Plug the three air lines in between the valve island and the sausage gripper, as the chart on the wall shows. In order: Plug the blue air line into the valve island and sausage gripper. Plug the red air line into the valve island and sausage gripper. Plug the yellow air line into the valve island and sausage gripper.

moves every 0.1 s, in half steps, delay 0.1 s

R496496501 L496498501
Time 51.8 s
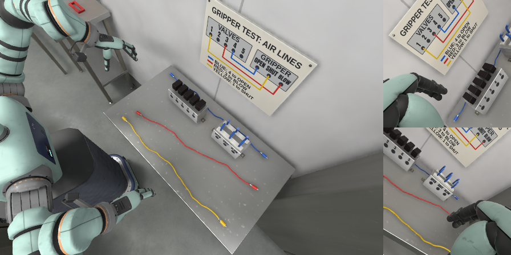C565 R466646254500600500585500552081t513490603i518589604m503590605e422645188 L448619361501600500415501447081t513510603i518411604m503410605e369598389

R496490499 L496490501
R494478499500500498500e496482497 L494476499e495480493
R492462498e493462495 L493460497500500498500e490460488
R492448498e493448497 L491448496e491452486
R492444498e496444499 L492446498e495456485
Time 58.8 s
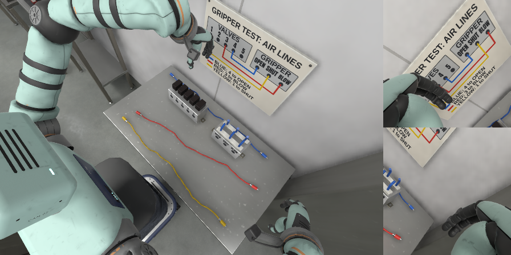C565 R560623246500600499571500570046t513509605i518568606m503569605e534622170 L511597347500600501429501430046t513491605i518432606m504432605e425575348

R526520550t500502500i500496500m500496500e512480524 L465528559501500501500t500498500i500504500m500504500
R530520557499498499500t500504500i500495500e526492541 L461534563501500501500t500496500i500505500
R533524563m500496500e537514553 L459540570503500503500t500501500i500501500m500502500
R534528567500500497500t500513498i500492498m500497499e546538567 L461544577t501486497i500509498m500503499
R532534567500500497500t499500500i500499500m500499500 L461548577501500504500t500501500i500501500m500501500
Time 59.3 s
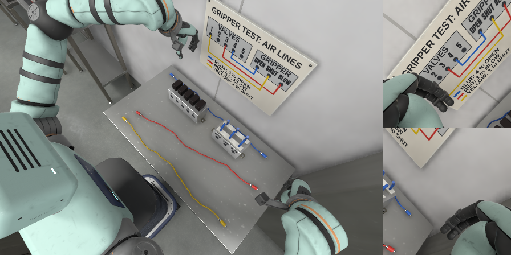C565 R570630260500600497571502571036t513515604i518563605m504564605e539618179 L501607365499600503429501430037t513485604i518437605m504435605e415582359

R530538565500500497500t500498500i500501500 L459550576t500502500i500499500m500501500
R530540560499500496500i500504501 L461548574503500503500i500496501
R528540557 L462550570
R529542556500498497500 L467554566503500503500
R529544553499498499500 L469558563t500500501
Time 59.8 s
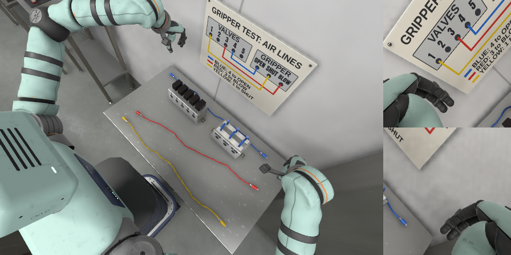C565 R581643279501600496570502571035t513516604i518563605m504564605e549632200 L491624388496600505429501430036t513485604i518437605m504436605e403594370

R529544550499500499500 L474560562503500503500
R526544547500500497500 L475562560
R523548544499500496500e502540551 L475564558503500500500
R519548543e499540551 L477566553504500501500
R518548538499500499500 L478566552
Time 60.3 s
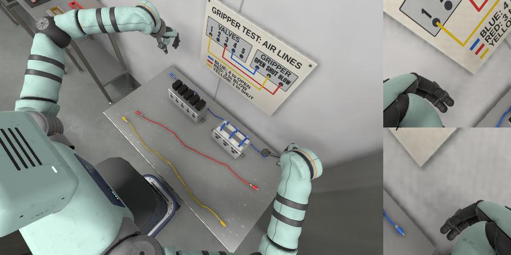C565 R589656292502600494570503571035t513515604i518563605m504564605e550641214 L485643405494600507429501430036t513485605i518437605m504436605e397605374

R519550537499500499500 L481566549503500503500
R521552536 L484566544
R518552533500500497500 L487566541501500501500
R515554530497498497500 L490566541504498501500
R514556528 L490570538
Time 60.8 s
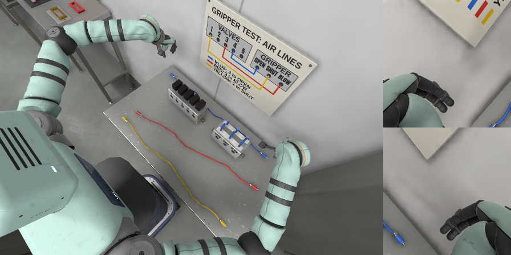C565 R595671302503600491570504571035t513515604i518563605m504564605e549648224 L482662419491599509429500430036t513485605i518437605m504436605e397615377

R514560528 L490574535501500501500e511534503
R512564527499500499500 L492578535501500501500
R511566526 L497578534504500501500
R508566523500498497500 L498578530
R505562517500498497500 L500574525
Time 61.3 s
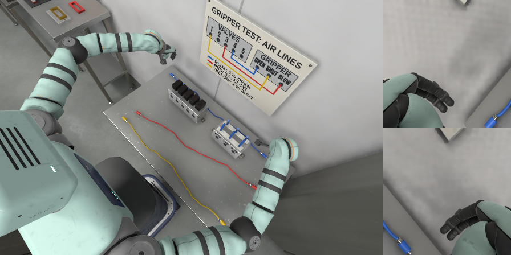C565 R599688309504599490570505572035t513515604i518563605m504564605e546653232 L480682428490599511429500430036t513485605i518437605m504436605e400624378

R504558510499500499500 L500568523503500500500
R504552507499500499500 L500560517
R501542504 L501552513
R500534503 L503544509501500501500
R501526501 L501534504
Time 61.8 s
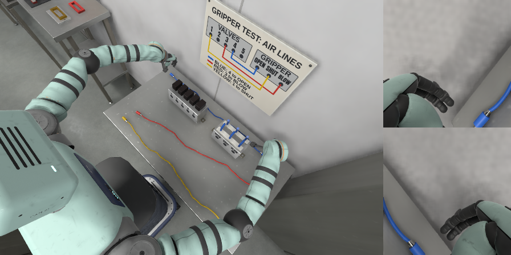C565 R601704312505599488569505572035t513515604i518563605m504564605e543658238 L481702434489599511429500430036t513485605i518437605m504436605e408637376

R500518503 L501524501
R501512501499498499500 L501516501
R500506500 L499506501
R496500499500500500500 L499500499
hold
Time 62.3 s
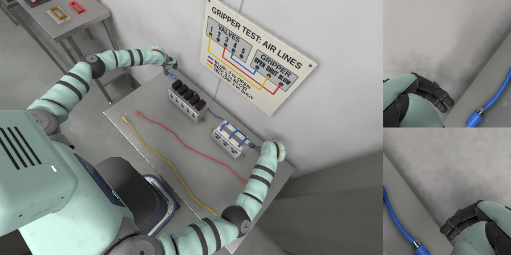C565 R601707313505599488568505573035t513515604i518563605m504564605e542659240 L481707435489599512429500430036t513485605i518437605m504436605e411640375

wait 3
R499496499
R497494497 L497494494
L497492494
hold
hold
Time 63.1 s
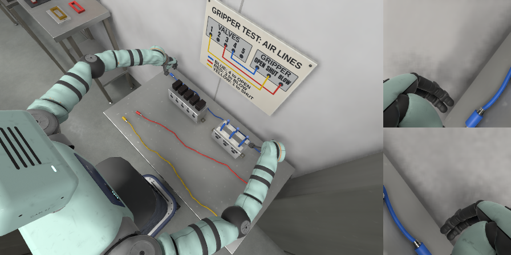C565 R601707313505599488569505573035t513515604i518563605m504564605e542659239 L481706435489599512429500430036t513485605i518437605m504436605e410640375

R497496497
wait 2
R499498499 L499498496
R499502499 L499502496
R497504500 L500506497
R499506499501502499500 L501506496501502499500
R497508497 L501506496
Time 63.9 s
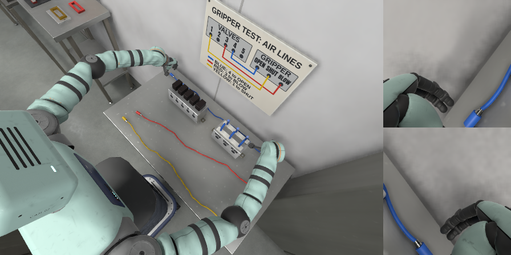C565 R601708313505599488569505573035t513515604i518563605m504564605e542659240 L482707435489599512429500430036t513485605i518437605m504436605e411641375

R497508497 L500508497
R497506497 L499508496
R497506497 L500506494
R499506499 L500506494
R499508499501500499500 L500508497
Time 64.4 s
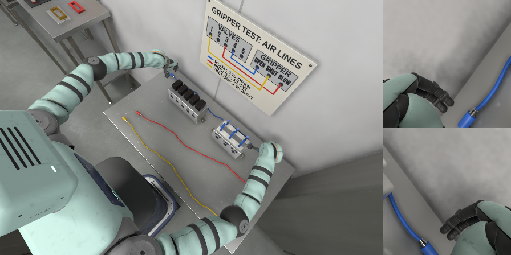C565 R601711313506599488569505572035t513515604i518563605m504564605e541661240 L482710435489599512428501430036t513485605i518437605m504436605e412643374

R497508497 L500508497501502501500
R497506497 L501508496
R497506497 L500508494
R497508497500502500500 L499508496
R496508496 L500508497
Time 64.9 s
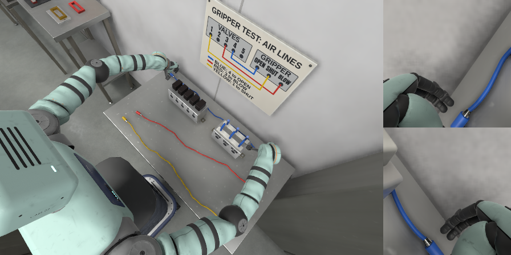C565 R601714313506599489569504572035t513515604i518563605m504564605e541662240 L483714434489599513428501431036t513485605i518437605m504436605e413645374

R494506497503500500500 L500506497
R496504499 L499504496
hold
R497498497 L499498496
hold
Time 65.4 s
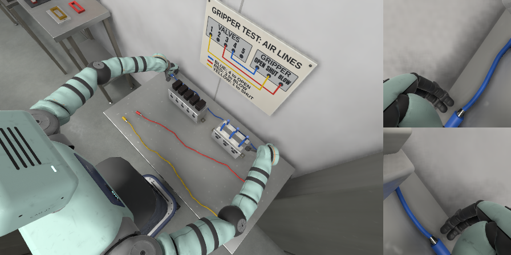C565 R601717313506599490570503572035t513515604i518563605m504564605e540663240 L483716434489599513428501431036t513485605i518437605m504436605e415646373

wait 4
R499498499 L497498497
hold
hold
R497498497 L499498496
hold
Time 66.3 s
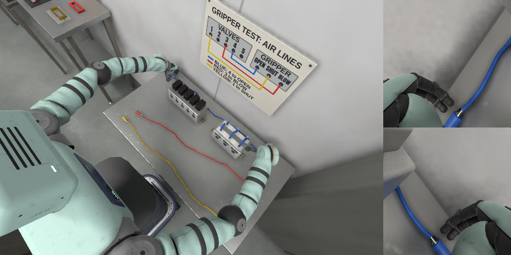C565 R601717313506599490570503572035t513515604i518563605m504564605e540663240 L483716434489599513428501431036t513485605i518437605m504436605e415647373

R497498497 L497498497
hold
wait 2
R499498499
L499496499
R500498497 L497498500
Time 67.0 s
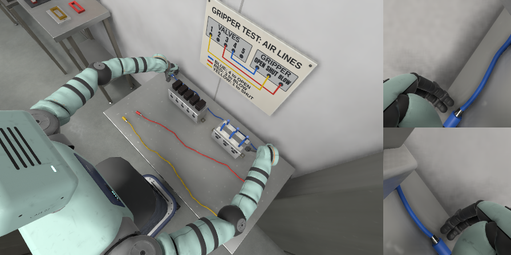C565 R601718313506599490570503572035t513515604i518563605m504564605e540663241 L483717434489599513428501431036t513485605i518437605m504436605e415647372

R503500497 L497498500
L497498500
R500498497 L497500500
hold
R497496497 L499496496
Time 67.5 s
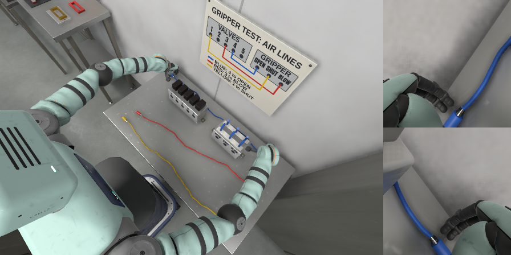C565 R602718313506599490570503572035t513515604i518563605m504564605e540663241 L483717435489599513428501431036t513485605i518437605m504436605e416648372

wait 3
Li500499500
hold
Rt500502500i500497500m500498500 Lt500497500i500502500m500502501
Rt500505500i500495500m500495500 Lt500494500i500505500m500504501
Ri500494500 Lm500505500
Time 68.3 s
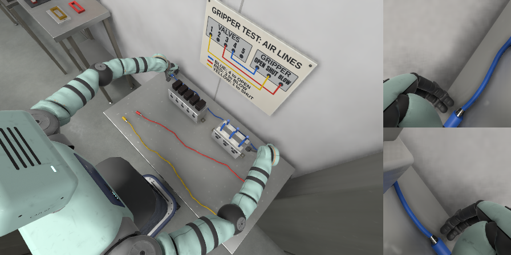C565 R601718313506599490570503572032t513517604i518561606m504562605e540663241 L483717435489599513428501431032t513482605i518439605m504438606e416648372

Rt500504500i500494500m500495500 Lt500495500i500505500m500506500
Rt500503500i500494500m500495500 Lt500495500i500505500m500506500
Rt500503500i500494500m500495500 Lt500495500i500505500m500505500
Rt500503500i500494500m500495500 Lt500495500i500506500m500506500
Rt500504500i500494500m500495500 Lt500495500i500506500m500506500
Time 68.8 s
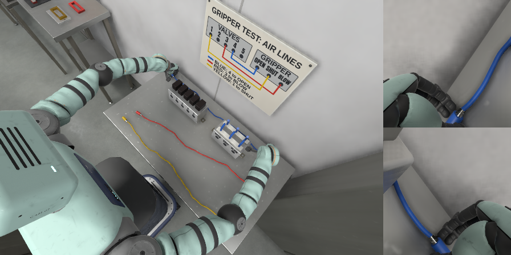C565 R601718313506599490570503572018t513522604i518552606m504554605e540663241 L483717435489599513428501431016t513475605i518446606m504446606e416648372

Rt500504500i500494500m500495500 Lt500495500i500506500m500506500
Rt500504500i500494500m500495500 Lt500499500i500506500m500502500
Rt500499500i500499499m500495500 Lt501487496i500508497m500504498
Rm500495500 Lt503474489i499515493m500508496
Rt500506499i500493498m500499499 Lt505464480i499522488m500512493
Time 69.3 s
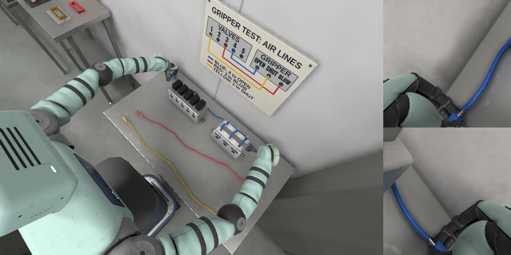C565 R601718313506599490570503572013t513522605i518548606m504547606e540663241 L483717435489599513428501431010t513472605i518450606m504450606e416648372

Rt502522493i499485495m500496497 Lt504465481
Rt503533486i498478490m500492495 Li499523488m501512494
Rt505536482i497475487m501490495 Li500524488
Ri497475486m501489494 L497496497
hold
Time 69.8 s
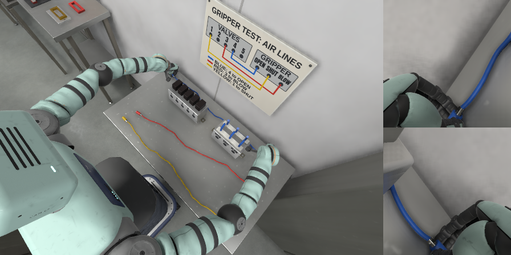C565 R601718313506599490570503572008t512526604i518546606m504547605e540663241 L483717435489599513428501431008t514471604i517450605m503451605e416648372

Ri497474486
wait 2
R499494499 L499492496
R499488499 L499484496
R499474499 L497474497
R497462497 L496464496
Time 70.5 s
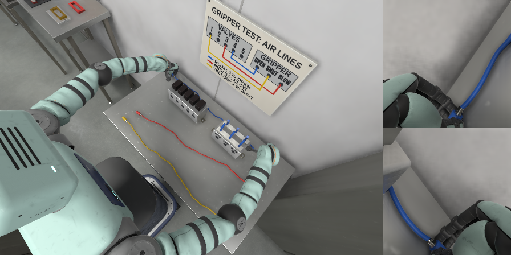C565 R602717313506599490570503572008t512526604i518546606m504547605e540662241 L484716435489598513428501431008t514471604i517450605m503451605e415647372

R497452497 L496454496
R497444497 L497446497
R499440496 L497438497
R501436496 L497434497
R500434494 L497432497
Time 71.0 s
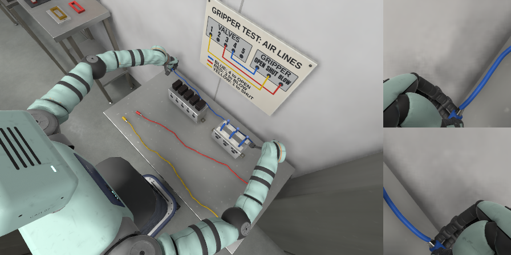C565 R602702312506599490570503572008t512526604i518546606m504547605e543658238 L483702435489598513428501431008t514471604i517450605m503451605e410638376

R496434496 L494434497
R496432496t507534482i497474485m500490495 L494432497
R497430497 L494432497e496464501
R496432499 L496432493
R494432497 L494432491
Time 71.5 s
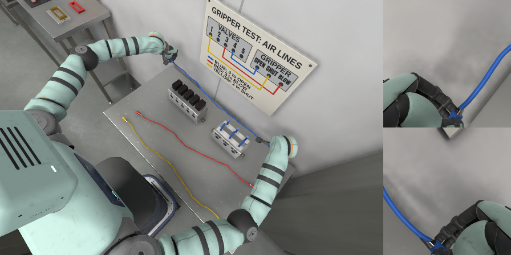C565 R602684312506599490570503572008t512526604i518546606m504547605e546651237 L482684435489598513428501431008t514471604i517450605m503451605e406628377

R493432493 L496434493t502466481
R493430493 L496434496
R493434493 L493434493
R493436493 L490434493
R493440493 L492438491
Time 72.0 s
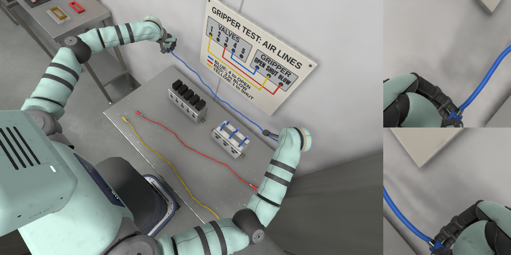C565 R600668311506599490570503572008t512526604i518546606m504547605e547645237 L482668434489599513428501431008t513471604i517450605m503450605e404621377

R493444493t508534483 L493444490
R494452494 L493452490
R496464496 L494462491
R496474496 L497474494
R497484494 L497482497
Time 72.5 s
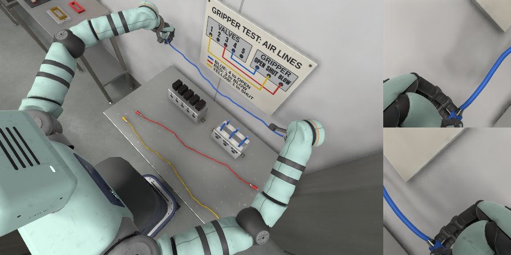C565 R599655310506599490570503572008t513526604i518546606m504547605e548638238 L480654432489598513428501431008t513471604i517450605m503450605e402616377

R499490496
hold
hold
R494496494 L493496493
R490496487 L487496487
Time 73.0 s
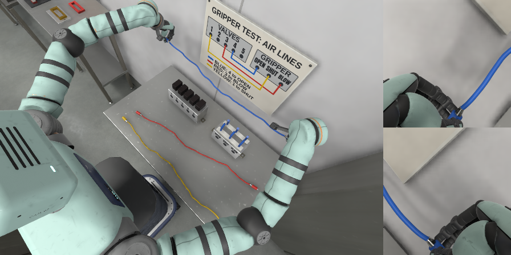C565 R599653310506599490570503572008t513526604i518546606m504547605e548637238 L480652432489599513428501431008t513471604i517450605m503450605e402615376

R482496479 L480496480
R476498470500498500500 L473496473500502500500
R469496463501498499500 L464498466e456490498
R462498456501498499500e508510445 L454500458e446486496
R453500448 L447500451497502500500e436488492
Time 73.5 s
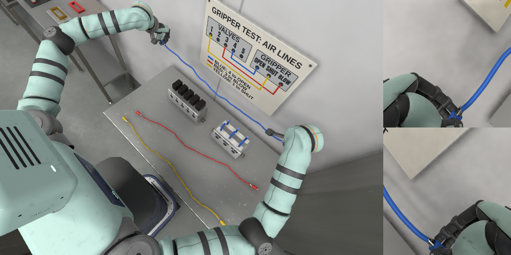C565 R594653304507599491569502572008t513526604i518546606m504547605e550640230 L474652426489598514427501432008t513471604i517450605m503450605e393613377

R446502444501498501500t507534482i497473484m500491496 L443502444497504500500
R443506444501496501500 L441506440499504501500
R441506445500496500500 L446508438499504501500
R443508453500494500500 L457510441497506500500
R447508460501490501500m499494497 L468512444497510500500
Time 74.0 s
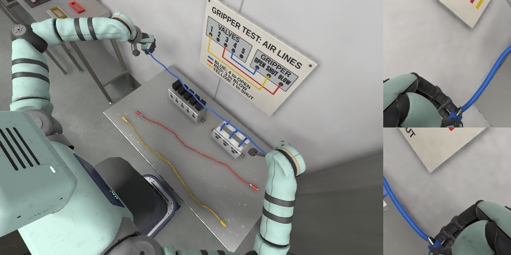C565 R578655289510599493567499575007t515526604i518546606m505545604e549642206 L458655410490598514425502434008t513471604i517450605m503450605e370610372

R451516467500482503500 L477516447499518501500
R452526471499476504500e488520462 L481524449499524501500
R451534475500472503500e485530464 L482532447497528500500
R448540478499472501500t504534482e483532466 L484538449497528500500
R449546480499474501500e481536469 L487544452499528501500
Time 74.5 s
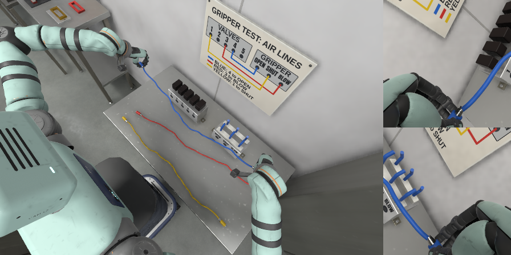C565 R565661282510599495552499585007t515526604i518546606m503545604e546646196 L452661397492598515414501449008t513471604i517450605m503450605e362610369

R452548485500472503500 L488548453499526501500
R458550491500472503500 L495550455499526499500
R463550494501474501500t504534483m501495498 L501550455499528499500
R467548498501474501500 L505548456500528500500
R469546502499472501500 L509544458500526500500
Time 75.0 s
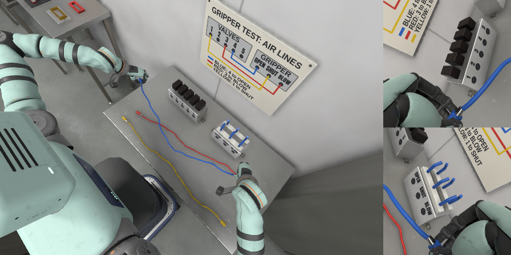C565 R552676278510599498526499597007t515526604i518546606m503545605e539659188 L450676383497598517403501476008t512471604i517450605m503450605e359614368

R474540508499472501500e486542508 L515540458497528500500
R479538515500470503500 L519536459497530500500
R478536524500468503500 L527534462500530500500
R477534528500470500500t504534483i497472483 L534532464500532500500
R474532531500470500500 L537532464500532500500e542522520
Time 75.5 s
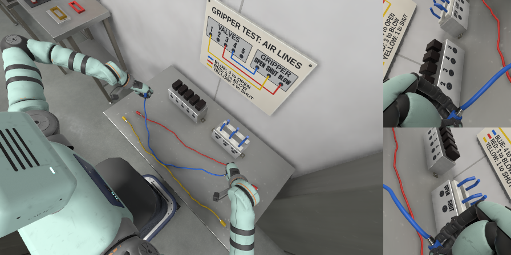C565 R546688283509600500497500600007t514526604i518546606m504545605e536669193 L457688372501599517400500504008t512471604i517450605m503450605e365620373

R471530534501468501500 L537532464500530500500e546520519
R468528536501468501500 L542530462499532499500
R468528539500470500500 L544528465499532499500
R468526542500468500500 L546524469501530499500
R470524543501468501500 L546524472501532499500
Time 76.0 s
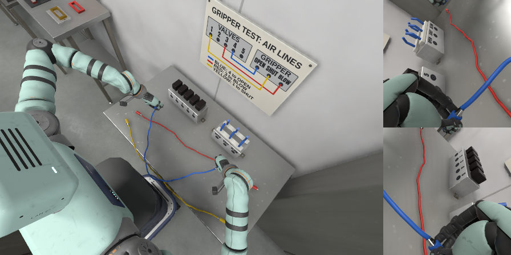C565 R539697293508600502470500596007t513526604i518546606m504546605e536674202 L467696363506599515405501531008t512471604i517450605m503450605e376626376

R471522542501470501500e489516555 L546524475500532500500
R471520542500470500500e488514556 L546522481500530500500
R478518546500474500500 L547518488501526499500
R487516552501480499500 L550518494501520499500
R496512554501484499500 L551514501501516499500
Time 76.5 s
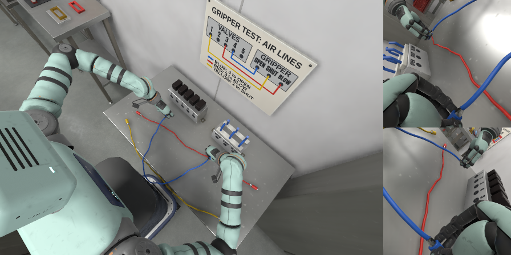C565 R532704307506600505442500582007t513526604i518546606m504546605e534678221 L482704357510599514419500559008t512471604i517450605m503450605e395634378

R505508551501486499500 L551510506500516497500
R509504547501488499500 L545506506500514497500t505466482
R509502541501490499500 L540502506501510499500
R507500533501492499500 L532502508503508500500
R504498524501494499500 L525500506501506499500
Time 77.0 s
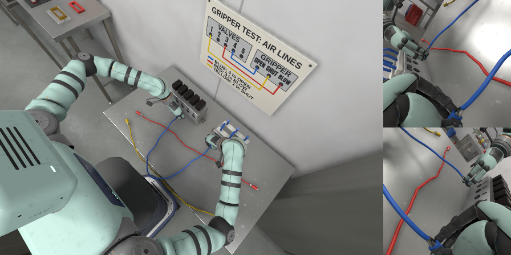C565 R534707320506600506433500574007t513526604i518546606m504546605e533676233 L495707359513598512427501568009t512471604i517450605m503450605e405640376

R503498514 L515500504501504499500
R500498508501498499500 L508498503501502499500
R500498503
hold
hold
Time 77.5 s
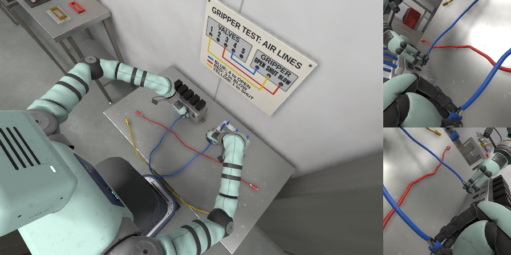C565 R535708325506600506430500572007t513526604i518546606m504546605e533675238 L499708360514598512430501571009t512471604i517450605m503450605e409642375

R499496499501502499500
R500496500503502497500 L500496500
R503494500504502496500i497471482 L503496503
R503494500506502494500 L503496503
R501494499506502494500 L503494503
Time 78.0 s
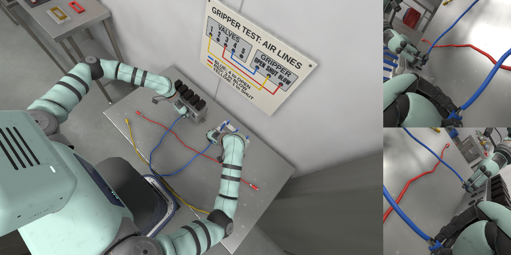C565 R536707325509599509432500573007t513526604i518546606m504546605e533676237 L500708361514598512430501571009t512471604i517450605m503450605e410642375

R500494500506502494500 L503494503
R500494500506502494500 L501494501501498499500
R500494500 L500494500
R500496500501500499500 L500496500
R499498499
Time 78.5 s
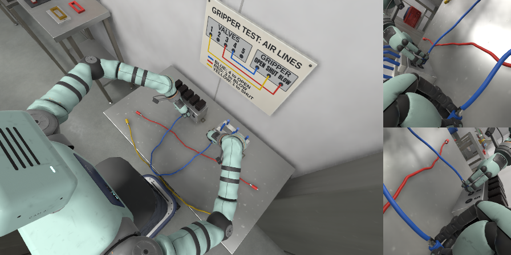C565 R536706326513598513433500574007t512526604i518546606m504546605e532677236 L500707362514598513429501570009t512471604i517450605m503450605e410642375

hold
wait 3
L499496499
R500496500
L500494500
R500496500 L501496499
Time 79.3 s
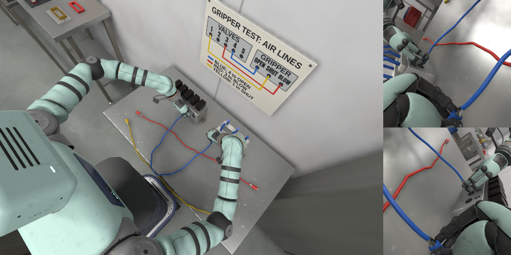C565 R536707326514598513432500574007t512526604i518546606m504546605e532677236 L501707362514598513429501570009t512471604i517450605m503450605e410642375

R503496500 L503498500
R503496500
R501496501 L501496501
R503496503t507533484 L503496503
R504498504 L503498503
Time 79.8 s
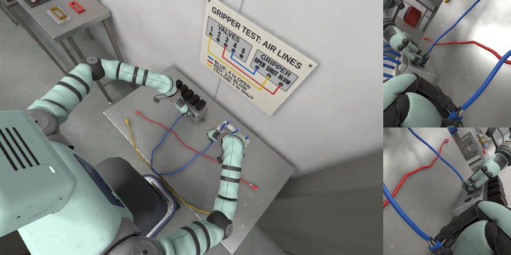C565 R537706326514598513432500574007t512526604i518546606m504546605e532676236 L501707362514598513429501570009t513471604i517450605m504450605e411642375

R504498504 L503498503
R506498503 L504498504
L504498504
R506498503 L503498506
hold
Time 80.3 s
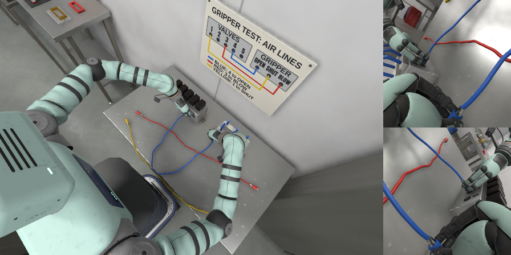C565 R538706327513598513432499574007t513526604i518546606m504546605e532676238 L502707363514598513429501571009t513471605i517450605m504450605e412643374

R504500501 L504498504
hold
hold
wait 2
R500498500i497470481 L500498500500500500500
hold
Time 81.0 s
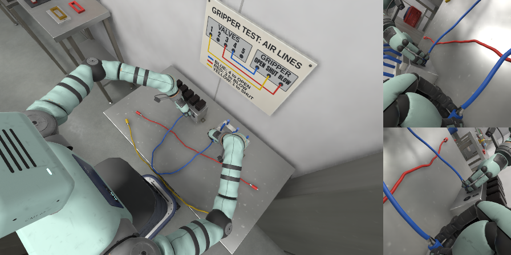C565 R538706327513598513432499574007t513526604i518546606m504546605e532676238 L502707363514598513429501571008t514471605i517450605m504450605e412643374

hold
Lm500511495
hold
L501498501
R503498500
R504498501 L503498503
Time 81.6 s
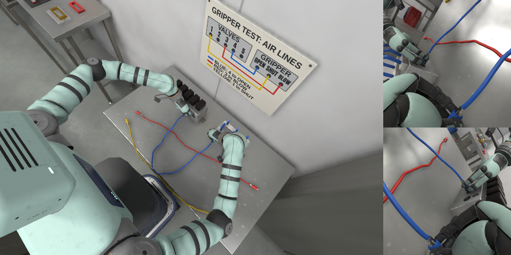C565 R538706327513598513432499574007t514526604i518546606m504546605e532676238 L502707363514598513429501571008t514471605i517450605m503450605e412643374

R506498503 L503498506
L504498507
R506500503 L504498507
R507500504 L504498507
L506498509
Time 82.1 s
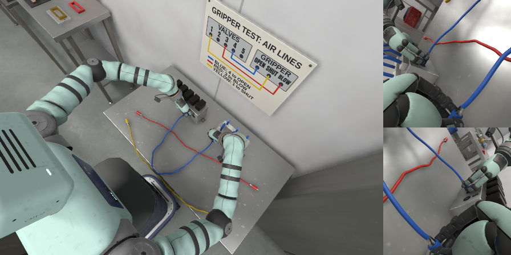C565 R538706327513598513432499574007t514526604i518546606m504546605e532676238 L502707363514598513429501571008t514471605i517450605m503450605e412643374

hold
R507498504
R508500506 L506500509
Lt501466481
L504498510
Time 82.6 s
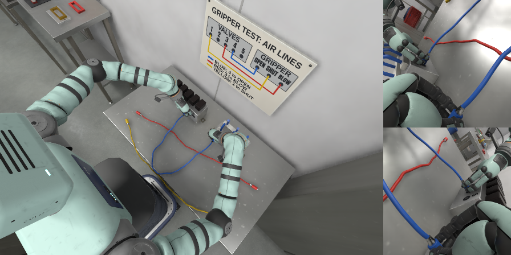C565 R538706327513598513432499574007t515526604i518546606m504546605e532676239 L503707363514598512429501571008t514471605i517450605m503450605e413643374

L506498509
R508498506t503533484m500495498
L504500507
L506500509
R506500503
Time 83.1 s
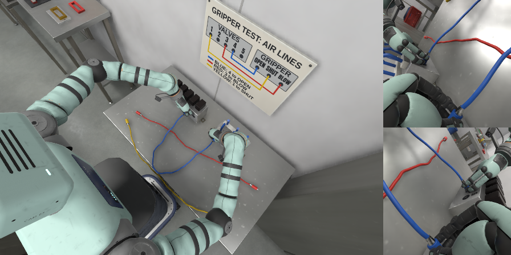C565 R539706328513598513432499574007t514526604i518546606m504546605e532675239 L503707364514598512429501571008t513471604i517450605m503450605e413644374

hold
hold
L504498507
R504500501 L501498504
R501500499 L499500501
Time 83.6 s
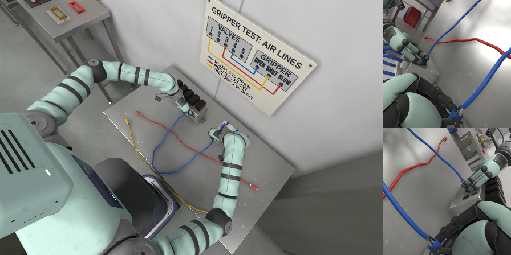C565 R539706328513598513432499574007t514526604i518546606m503546605e532675239 L503707364514598513429501571008t513471604i517450605m503450605e413644374

R500500497 L497500500
R500498497 L496498496
R499498496 L494498494
R497498494 L494498494
R496498493 L494498494
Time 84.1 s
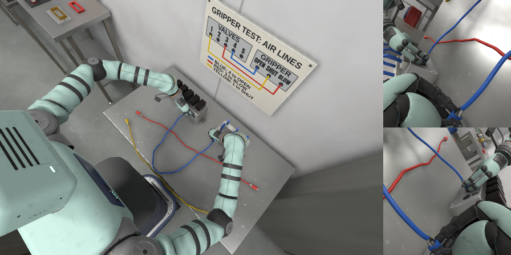C565 R538707328514598513432499574007t513526604i518545606m503546605e533676238 L502707364514598513429501571008t511471604i517450605m502450605e412643374

hold
R494498494
R494496494
hold
hold
